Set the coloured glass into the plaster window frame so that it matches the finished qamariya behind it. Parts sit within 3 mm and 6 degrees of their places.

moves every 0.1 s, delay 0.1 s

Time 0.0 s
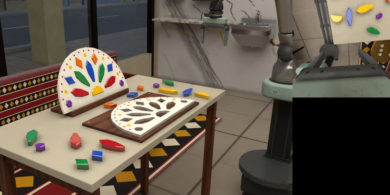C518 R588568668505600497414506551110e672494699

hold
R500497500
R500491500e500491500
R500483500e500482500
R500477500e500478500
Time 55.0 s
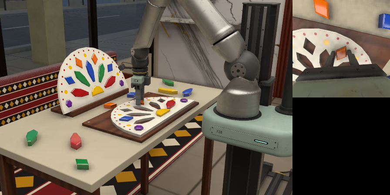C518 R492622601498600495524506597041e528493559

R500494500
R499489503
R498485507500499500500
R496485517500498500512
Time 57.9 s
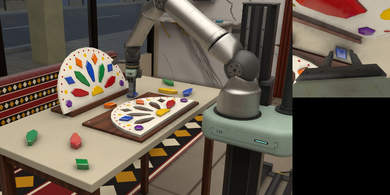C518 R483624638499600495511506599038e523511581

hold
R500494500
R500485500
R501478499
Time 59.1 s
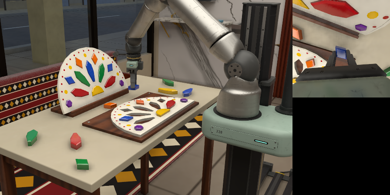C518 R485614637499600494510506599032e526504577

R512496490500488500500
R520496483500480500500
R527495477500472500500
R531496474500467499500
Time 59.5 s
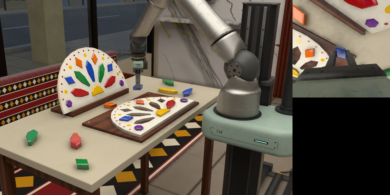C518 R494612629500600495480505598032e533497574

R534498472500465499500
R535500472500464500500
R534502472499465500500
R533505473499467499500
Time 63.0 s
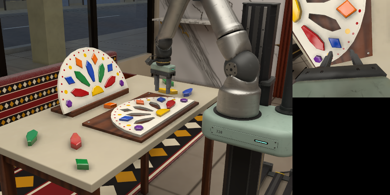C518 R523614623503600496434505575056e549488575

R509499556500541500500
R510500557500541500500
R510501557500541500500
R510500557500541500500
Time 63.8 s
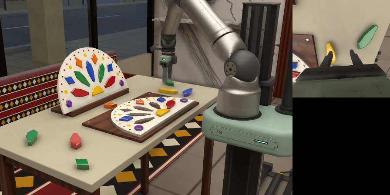C518 R527614676497600495552506585056e542514599

R508509548501535500500
R506511538501527500500
R504511525501518500500
R502509512501509500500
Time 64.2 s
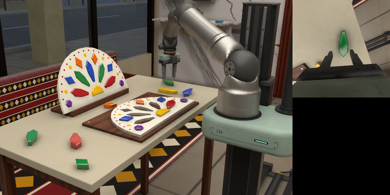C518 R530618695496600496583506556056e544531610

R500505504
R500502502
hold
hold
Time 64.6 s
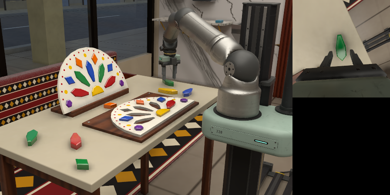C518 R530620696496600497584505554056e544533610

hold
R499504499
R499508499500499500500
R499511500
R500510500
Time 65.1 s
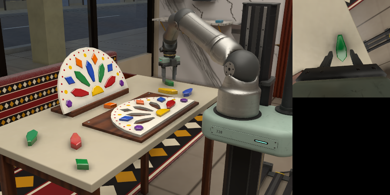C518 R529623696496600497583505555056e544535611

R500506500
R500503500
R500501500
hold
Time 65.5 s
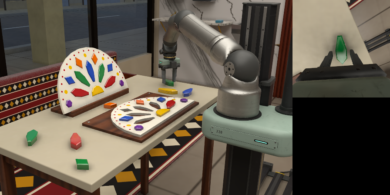C518 R530624696496600497583505555056e544535611

R500500500500500500471
R500500500
hold
hold
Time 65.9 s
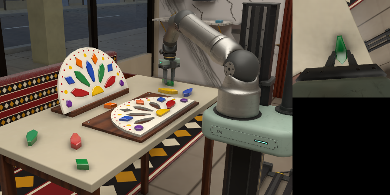C518 R529624696496600497583505555035e544535611

R500498500
R500490500
R500480499
R499476496
R498477494
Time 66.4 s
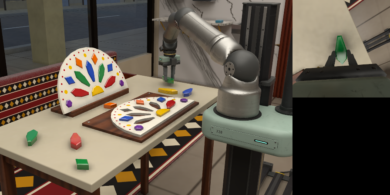C518 R529618695496600497583505555035e544531609

R499486495
hold
hold
hold
R499498498500498500500
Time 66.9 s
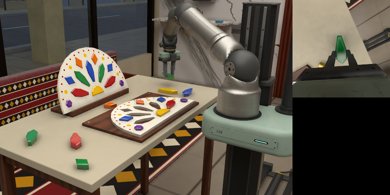C518 R529614694496600497583505555035e543528608

R498497494500494501500
R496495484500485501500
R494495474500476500500e492474482
R492495464500468499500e493468477
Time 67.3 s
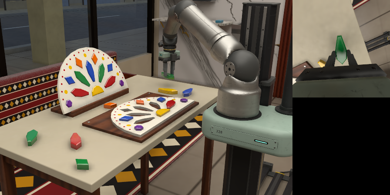C518 R528613688495600496573506568035e542521603

R491497458500462499500e498465475
R490498455500459500500e502466475
R489499453499458500500
R489500453499459500500
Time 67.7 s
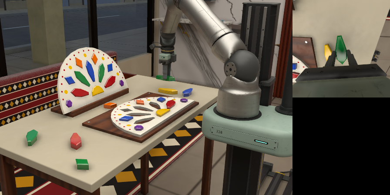C518 R525612667498600495523505597035e542506592

R489500454500459500500
R489499454500458500500
R489499454499458500500
R489500454499459500500
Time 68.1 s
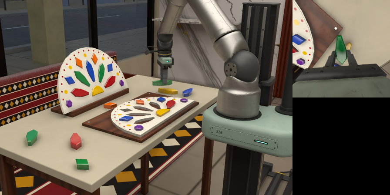C518 R522612645502600495460505592035e546495583

R489500454500459500500
R489499453500458500500
R489499453500458500500
R490499454500459500500
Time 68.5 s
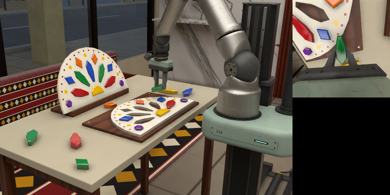C518 R520612624505600498413505550035e550487575

R490500454499459500500
R490502455499460500500
R490505458500462500500
R492508465500469500500
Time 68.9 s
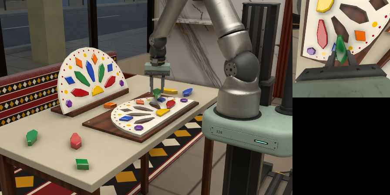C518 R518613606505600501401505490035e552483569

R494511474499477500500
R497510486499487500500
R499506494500495500500
R500503498
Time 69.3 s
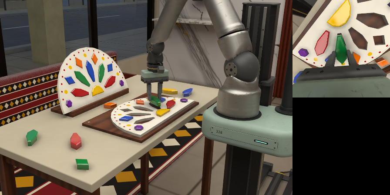C518 R516617598505600502408505461035e550484569

R500501500
hold
hold
R501500501
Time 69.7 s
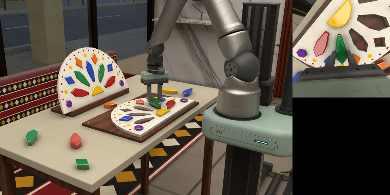C518 R516617597505600502408505460035e550484569

R501502501
R500505501
R500506500
R500507500
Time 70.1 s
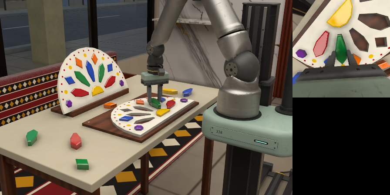C518 R516619598505600502408505460035e549485570

R501507500
R500504500
hold
hold
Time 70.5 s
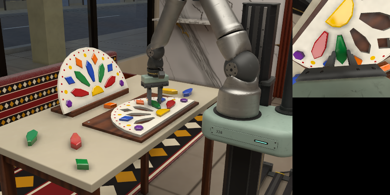C518 R516621598505600502408505460035e548486571

R500500500500500500514
R500500500500500500509
hold
hold
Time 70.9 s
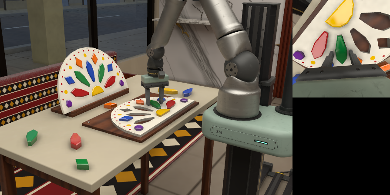C518 R516621598505600502408505460044e548486571

R500498500
R500495500
R502490503500501500500
R505486507500503500500
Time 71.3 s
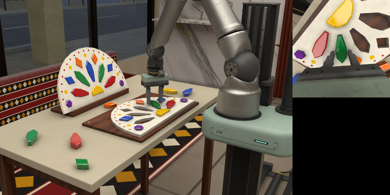C518 R517619598505600502408506461044e550485570

R512485515500507500512
R520489525500512500500
R527494534500516500500
R532498540500519500500
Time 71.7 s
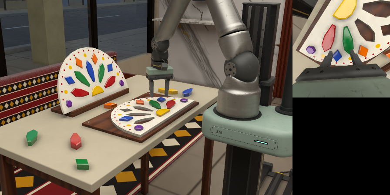C518 R525614608505600501403505477056e556483571

R535500543500521500500
R535500543500521500500
R534500543500521499500
R535500543500521499500
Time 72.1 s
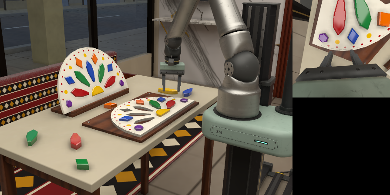C518 R539614626506600499401506509056e561486579

R534502543500520500500
R533505542500520500500
R529508536500518500500
R522510527501514500500
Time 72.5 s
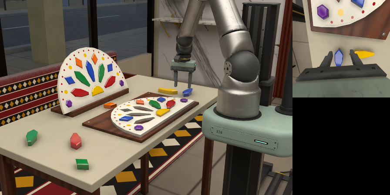C518 R552616643505600497408506538056e565492588

R515510518501509500500
R507509509
R502506503500501500500
hold
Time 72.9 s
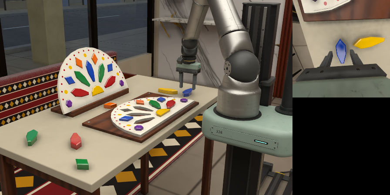C518 R556620648505600497411506546056e566495593

hold
hold
R500504499
R501508499500499500500
R501510499
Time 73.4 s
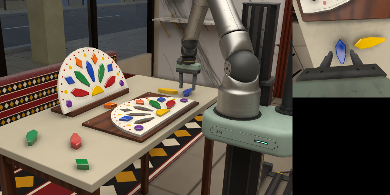C518 R556621647505600497411506546056e566496594

R500509499
R500506499
R500502500
hold
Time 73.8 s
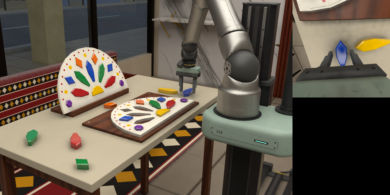C518 R556624647505600497411506545056e565497595

R500500500500500500471
R500500500
hold
hold
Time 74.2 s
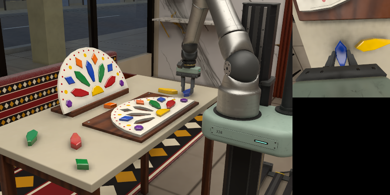C518 R556624647505600497411506545035e565497595

R500499500
R500490500
R499481500
R497477497
R495478495
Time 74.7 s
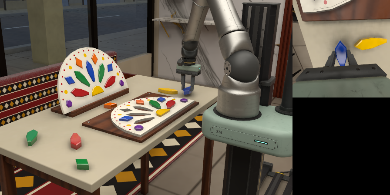C518 R556619647505600497411505545035e566494591

R497486496
hold
hold
R500499500
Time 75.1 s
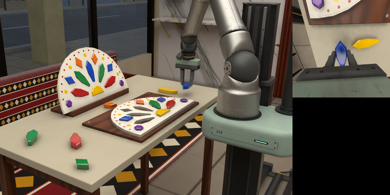C518 R555614646505600497411506545035e566492589

hold
R498499498500502500500
R494498494500505500500
R486495485501511500500
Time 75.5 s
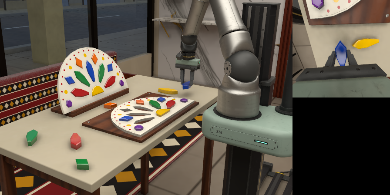C518 R554614645505600497412506547035e565491588

R478494474500519500500
R469495465500526499500
R462497459500531499500
R460498455500533500500
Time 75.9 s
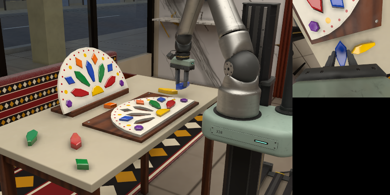C518 R541612632504600496432506573035e556486577

R461499454500534500500
R461500454499534500500
R460500455499534500500
R461500456500534500500
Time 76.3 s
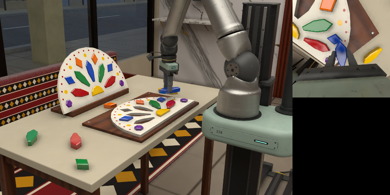C518 R522612612501600494477506597035e546484564

R461501456500534500500
R462503458500533500500
R464506460500531500500
R470509466500526500500
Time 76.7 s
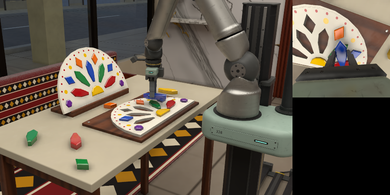C518 R503613595499600495527505596035e536484550

R478510474500519501500
R487508486499511501500
R495506494499505500500
R499503499
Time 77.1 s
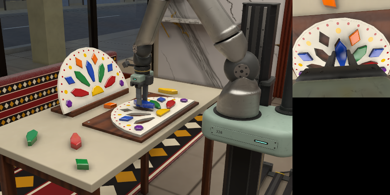C518 R494617586497600495550506586035e531487546

hold
R500499500
hold
hold
R500501500
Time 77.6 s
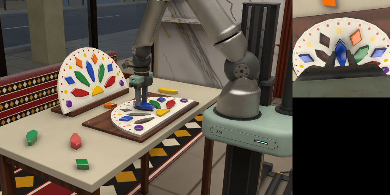C518 R494617586497600495551506586035e530487546

R499503500
R499505500
R500506500
R500507499
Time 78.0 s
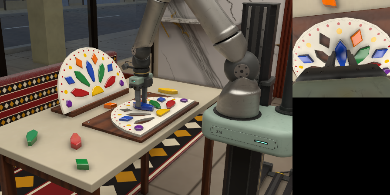C518 R493619586497600495551506586035e529488547

R500507499
hold
hold
R500500500
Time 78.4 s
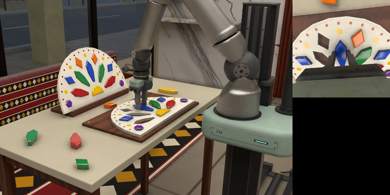C518 R493621586497600495551506586035e528489548

hold
R500500500500500500514
R500500500500500500509
hold
R500497500
